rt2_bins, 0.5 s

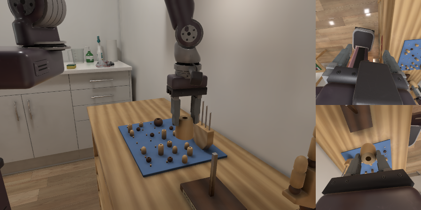R -23 -565 177, 1 1 -100, -20 98 1, 45. L 346 -48 276, 0 0 -100, 0 -100 0, 94. Base. Camera -555 -450 394, 95 -7 -31, -8 -100 0

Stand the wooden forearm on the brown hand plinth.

0 84 101 146 128 127 136 160 128 128 128 128 128 128 0 128 128 128
